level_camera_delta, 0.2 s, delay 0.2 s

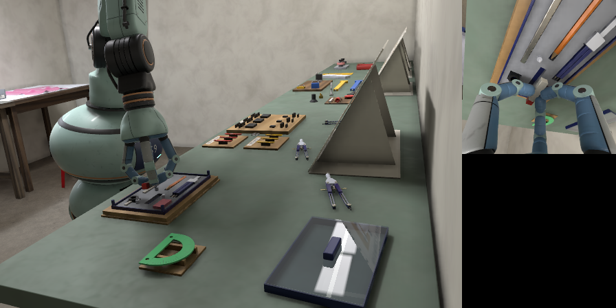R -169 273 752, 10 97 -22, 93 -17 -32, 8, tips 0 -16 133, 7 7 131, -7 7 131. Base. Camera 316, -2 28 96, 100 7 0

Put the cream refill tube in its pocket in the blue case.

R500515499495503501492t500505497i497495497m502495497 B500500500
